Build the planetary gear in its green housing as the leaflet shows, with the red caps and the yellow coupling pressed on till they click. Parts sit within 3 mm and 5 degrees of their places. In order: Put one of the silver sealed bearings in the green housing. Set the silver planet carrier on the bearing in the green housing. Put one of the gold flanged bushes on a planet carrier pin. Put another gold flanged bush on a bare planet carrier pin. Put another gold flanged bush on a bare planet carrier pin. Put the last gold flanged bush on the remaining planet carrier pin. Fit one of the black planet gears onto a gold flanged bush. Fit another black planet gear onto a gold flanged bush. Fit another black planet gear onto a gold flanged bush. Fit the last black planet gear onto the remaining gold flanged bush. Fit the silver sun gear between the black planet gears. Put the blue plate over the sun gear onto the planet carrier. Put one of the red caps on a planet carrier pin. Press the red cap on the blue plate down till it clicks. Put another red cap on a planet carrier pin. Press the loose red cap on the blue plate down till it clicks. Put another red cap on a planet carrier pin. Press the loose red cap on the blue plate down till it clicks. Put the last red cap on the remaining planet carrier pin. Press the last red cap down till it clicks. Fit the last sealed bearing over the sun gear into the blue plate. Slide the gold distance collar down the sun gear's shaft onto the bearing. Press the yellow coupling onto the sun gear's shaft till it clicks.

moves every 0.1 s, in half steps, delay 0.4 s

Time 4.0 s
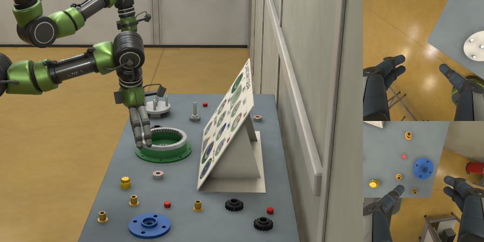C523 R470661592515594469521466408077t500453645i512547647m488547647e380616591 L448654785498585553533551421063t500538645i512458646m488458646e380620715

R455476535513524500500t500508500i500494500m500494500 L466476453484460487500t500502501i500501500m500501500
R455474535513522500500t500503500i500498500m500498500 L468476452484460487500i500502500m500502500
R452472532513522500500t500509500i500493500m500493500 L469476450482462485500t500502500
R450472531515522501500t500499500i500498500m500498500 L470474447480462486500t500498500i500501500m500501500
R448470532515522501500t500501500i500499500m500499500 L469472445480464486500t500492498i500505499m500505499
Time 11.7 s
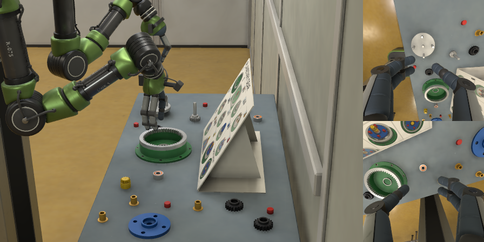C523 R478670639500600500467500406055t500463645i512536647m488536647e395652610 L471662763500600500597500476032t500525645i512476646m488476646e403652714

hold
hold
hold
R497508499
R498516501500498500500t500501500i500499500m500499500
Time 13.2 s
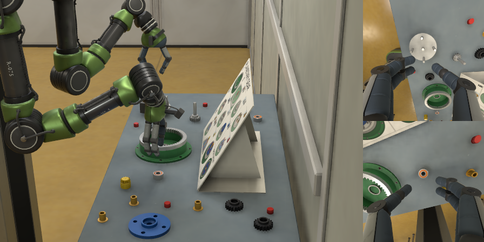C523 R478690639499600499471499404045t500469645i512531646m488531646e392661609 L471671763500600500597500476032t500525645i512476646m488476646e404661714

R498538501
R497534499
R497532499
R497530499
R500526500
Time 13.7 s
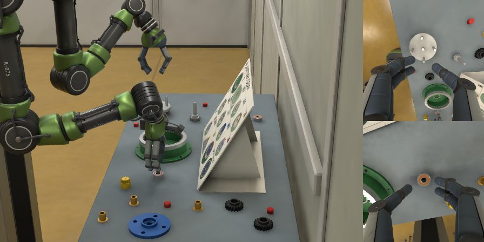C523 R478703639500600500475500403043t500469645i512530646m488530646e389661609 L471671763500600500597500476032t500525645i512476646m488476646e404661714

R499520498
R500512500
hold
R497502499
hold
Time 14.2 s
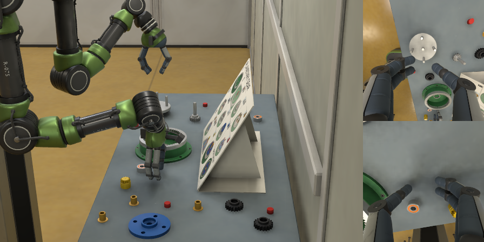C523 R477709639499600500476500403044t500469645i512530647m488530647e388661609 L471671763500600500597500476032t500525645i512476646m488476646e404661714

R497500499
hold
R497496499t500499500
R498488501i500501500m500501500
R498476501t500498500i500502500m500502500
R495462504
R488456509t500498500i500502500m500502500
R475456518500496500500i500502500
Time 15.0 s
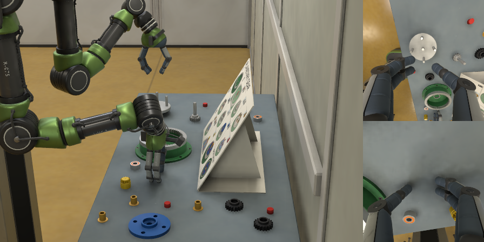C523 R478710639500600500476500403044t500468645i512530646m488530647e388661609 L471671763500600500597500476032t500525645i512476646m488476646e404661714

R463466528
R455480535500494500500m500501500
R449492542500494500500t500499500m500501500
R447498543500492500500
R448500544
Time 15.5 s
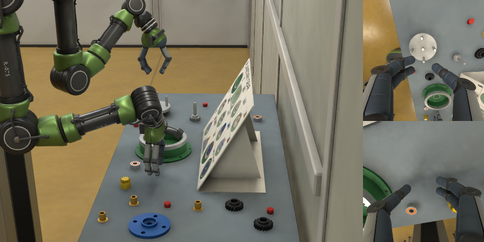C523 R476703641500600500476500403049t500466645i512533646m488532646e387661609 L471671763500600500597500476032t500525645i512476646m488476646e404661714

R449500542502494499500
R454500538502494499500i500501500m500501500
R460500531502494499500
R468500524
R476500517501496502500
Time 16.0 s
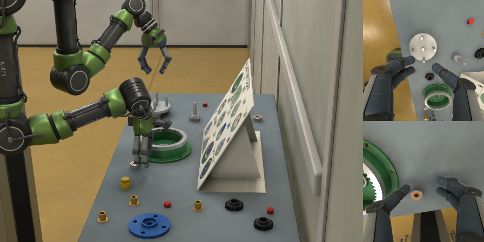C523 R466702649500600499480499402050t500466645i512533646m488533646e381661606 L471671763500600500597500476032t500525645i512476646m488476646e404661714

R485498512
hold
hold
hold
R497500499
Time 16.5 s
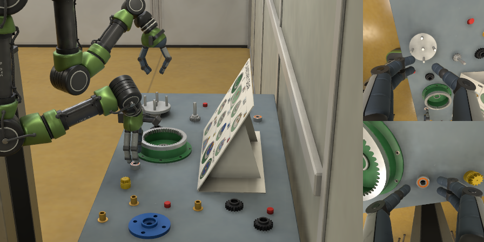C523 R460702655500600500484500401051t500466645i512534646m488534646e379660604 L471671763500600500597500476032t500525645i512476646m488476646e404661714

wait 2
R497508499
R499516498
R499524498
R499528498
R499530498
R499528498
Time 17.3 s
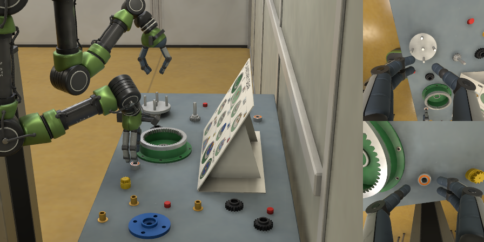C523 R459702656500600500484500401051t500466645i512534646m488534646e378660604 L471671763500600500597500476032t500525645i512476646m488476646e404661714

R499526498
R499522498
hold
hold
hold
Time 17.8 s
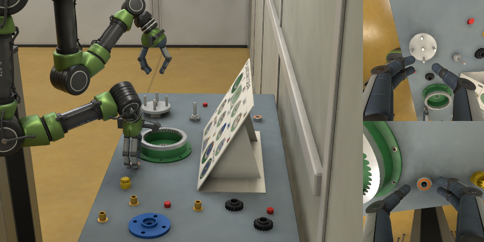C523 R459708655499600500484500401051t500466645i512534646m488534646e378660604 L471671763500600500597500476032t500525645i512476646m488476646e404661714

hold
Rt500504500i500496500m500496500
Rt500505500i500495500m500495500
hold
Rt500505500i500495500m500495500
Rt500505500i500495500m500495500
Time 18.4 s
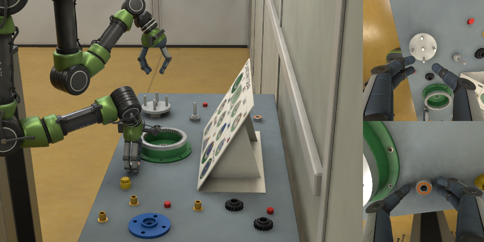C523 R460710655499600500484500401050t500466645i512533646m488533646e378660604 L471671763500600500597500476032t500525645i512476646m488476646e404661714

Rt500505500i500495500m500495500
Rt500505500i500495500m500495500
Rt500505500i500495500m500495500
Rt500505500i500495500m500495500
Rt500502500i500495500m500495500
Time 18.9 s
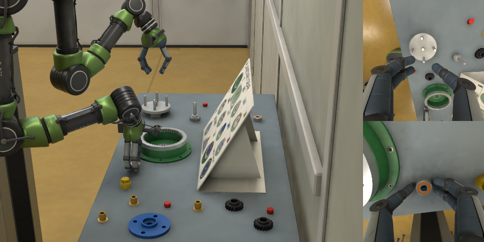C523 R460710655499600500484500401035t500474645i512526646m488526646e378660604 L471671763500600500597500476032t500525645i512476646m488476646e404661714

Rt500499500i500499500m500495500
Rt500502499i500498499m500499499
Rt500507498i500496499m500497499
Rt500509498i500495499
Rt500507498i500497499
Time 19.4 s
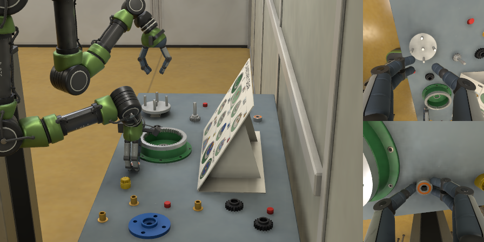C523 R460710655499600500484500401026t500477646i512521647m488520647e378660604 L471671763500600500597500476032t500525645i512476646m488476646e404661714

Ri500496499m500496499
hold
Ri500495499
hold
Ri500495498m500495498
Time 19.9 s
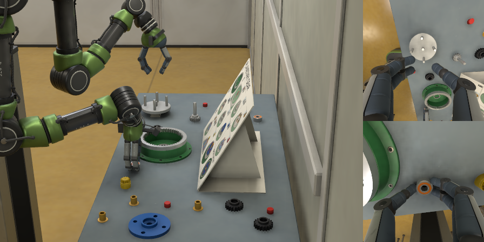C523 R460710655499600500484500401025t500479645i512521647m488521647e378660604 L471671763500600500597500476032t500525645i512476646m488476646e404661714

hold
R497496499i500494498
R497488499
R497474499t500506498
R497460499
R500448500
R500436500t500507498
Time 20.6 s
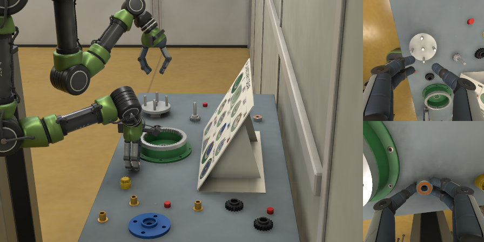C523 R460710655499600500484500401024t500479645i512521646m488520646e378660604 L471671763500600500597500476032t500525645i512476646m488476646e404661714

R502432506m500494498
R507432512
R513440525
R524456536
R532472548
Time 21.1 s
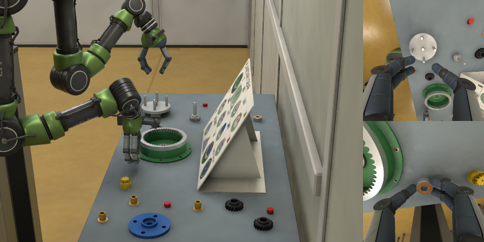C523 R460703655500600500484500401024t500479645i512521646m488520646e378660604 L471671763500600500597500476032t500525645i512476646m488476646e404661714

R540486558
R543492565
R546496568
R544496569
R544496569
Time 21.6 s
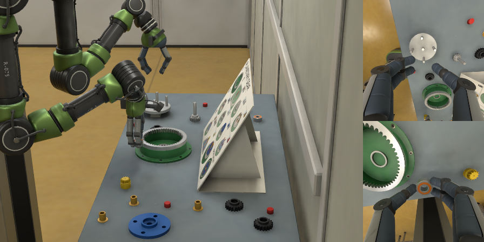C523 R464692661499600500484500401024t500479645i512521646m488520646e388661608 L471671763500600500597500476032t500525645i512476646m488476646e404661714

R544498567
R540502562
R535514555
R529526545
R520538531
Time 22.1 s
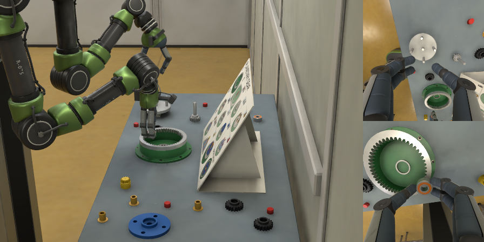C523 R472691674499600500484499401024t500479645i512521646m488520646e399660614 L471671763500600500597500476032t500525645i512476646m488476646e404661714

R511544517
R503544508
R499542503
R497538499
R497530499
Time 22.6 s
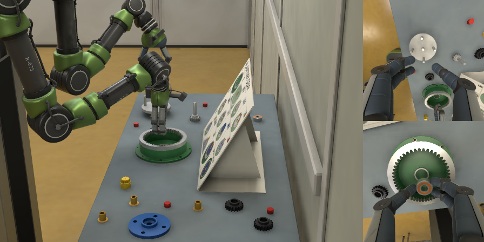C523 R480695684499600500484499401024t500479645i512521646m488520646e407659621 L471671763500600500597500476032t500525645i512476646m488476646e404661714

R499520498
hold
hold
hold
hold
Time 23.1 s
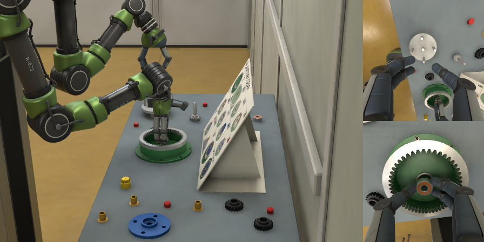C523 R480703685499600500484500401024t500479645i512521646m488520646e407659620 L471671763500600500597500476032t500525645i512476646m488476646e404661714

R497502497
R496504495
R496506495
R497506497
R497508497
R497508499
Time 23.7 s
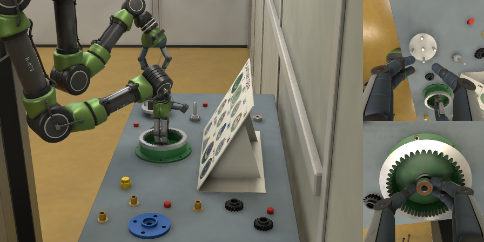C523 R480705685499600500484500401024t500479645i512521646m488520646e406659620 L471671763500600500597500476032t500525645i512476646m488476646e404661714

R499508498
R499506498
R499504498
hold
hold
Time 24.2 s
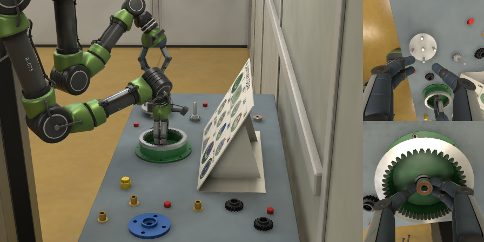C523 R480707685499600500484500401024t500479645i512521646m488520646e406659620 L471671763500600500597500476032t500525645i512476646m488476646e404661714

R499506498
R497508499
hold
R497510499
hold
hold
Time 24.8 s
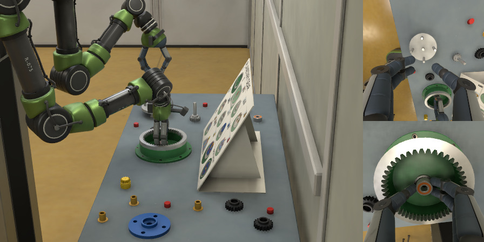C523 R480707685499600500484500401024t500479645i512521646m488520646e406659620 L471671763500600500597500476032t500525645i512476646m488476646e404661714

R498508501
hold
R500506500
hold
R500504500
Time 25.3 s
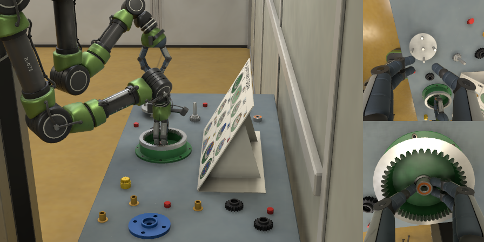C523 R480707685500600499484499401024t500479645i512521645m488520645e406659620 L471671763500600500597500476032t500525645i512476646m488476646e404661714

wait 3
R497502499t500505499i500496500m500496500
Rt500502500i500498500m500499500
R497502499t500499500i500501500m500501500
Rt500498500i500502500m500502500
Rt500497500i500504500m500504500
hold
Ri500504500m500504500
hold
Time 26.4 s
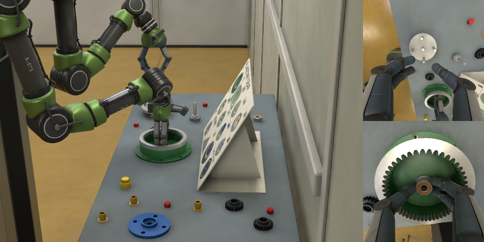C523 R480707685499600500484500401026t500477646i512521646m488521646e406659620 L471671763500600500597500476032t500525645i512476646m488476646e404661714

Ri500500501m500504501
Rt500498500m500501501
Ri500500501m500501501
Rt500498500i500501500
Rm500501500
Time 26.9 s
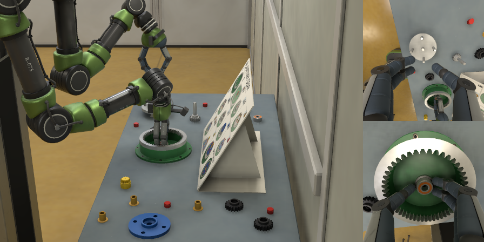C523 R480707685499600500484500401032t500475646i512525646m488524645e406659620 L471671763500600500597500476032t500525645i512476646m488476646e404661714

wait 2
R497490499
R497480499
R497464499
R497450499
R496436499
R496428499
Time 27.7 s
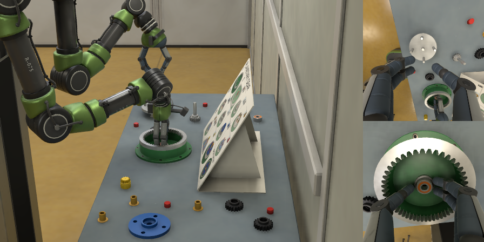C523 R480707685499600500484500401036t500473646i512526646m488526646e406659620 L471671763500600500597500476032t500525645i512476646m488476646e404661714

R495428493
R495432485500502500500
R493444470500504500500
R490456455500506500500
R486474439500508500500
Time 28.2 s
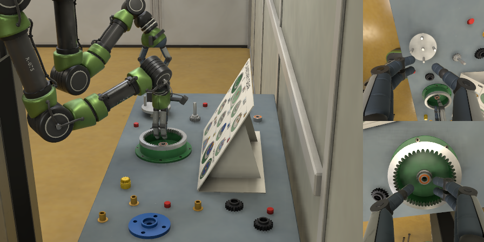C523 R480695685500600500484500401036t500473646i512526646m488526646e407659621 L471671763500600500597500476032t500525645i512476646m488476646e404661714

R483488425500508500500
R479496414498510501500
R478500404498512501500
R476502394498514501500
R479502389500514500500
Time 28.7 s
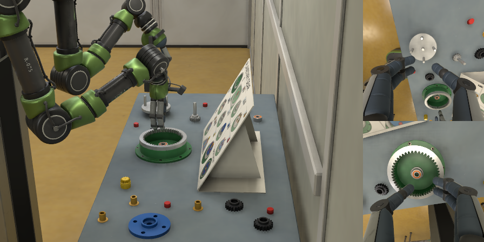C523 R479687678500600500481500402036t500473646i512526646m488526646e406659619 L471671763500600500597500476032t500525645i512476646m488476646e404661714

R479500384500514500500
R478498382500514500500
R476498381498514501500
R473500380497514499500
R469500379498514501500
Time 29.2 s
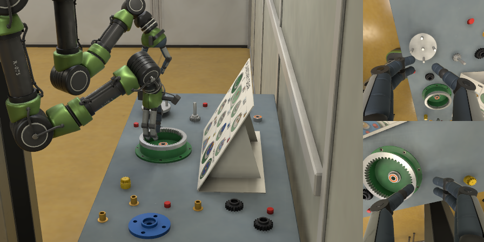C523 R474687656500600501472500404036t500473646i512526646m488526646e393661611 L471671763500600500597500476032t500525645i512476646m488476646e404661714

R469498379498514501500
R471498385498514501500
R476498394497514499500
R478500406498512501500
R482500415498510501500
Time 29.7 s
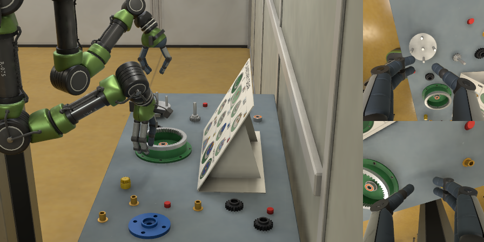C523 R470687635500600501464500407036t500473646i512526646m488526646e384661608 L471671763500600500597500476032t500525645i512476646m488476646e404661714

R483502425498508501500
R484504431498508501500
R484514438498508501500
R484524444500508500500
R489538457
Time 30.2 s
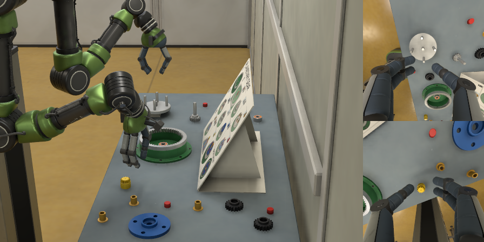C523 R465687614500600500455500410036t500473646i512526646m488526646e377660611 L471671763500600500597500476032t500525645i512476646m488476646e404661714

R492548473
R497552486
R498548494
R499536498
R499526498
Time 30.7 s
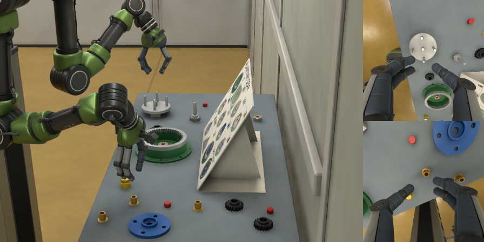C523 R463691604500600501452500413036t500473646i512526646m488526646e376660613 L471671763500600500597500476032t500525645i512476646m488476646e404661714

hold
R497508499
hold
R498500501
hold
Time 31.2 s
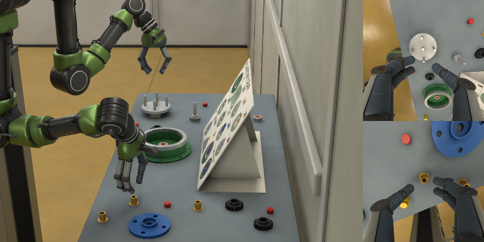C523 R463699603499600500451500413036t500473646i512526646m488526646e374660614 L471671763500600500597500476032t500525645i512476646m488476646e404661714

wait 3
Lt500508502i500493502m500493502
Lt500523504i500477504m500477504
Lt500536503i500463502m500463502
Lt500541499i500462499m500462499
Li500472497m500472497
Lt500517496i500483496m500483496
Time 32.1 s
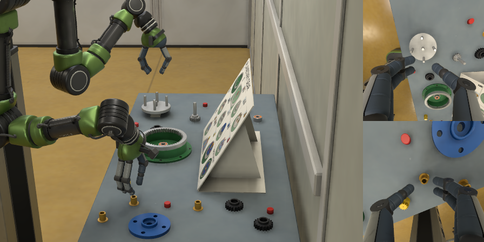C523 R463700603500600500451500413036t500473646i512526646m488526646e374660614 L471671763500600500597500476034t500526646i512475647m488475647e404661714

hold
Li500496499m500496499
Lt500498500i500501500m500501500
L498504501500504500500t500495501i500504501m500504501
L498508501500508500500t500497500i500503500m500503500
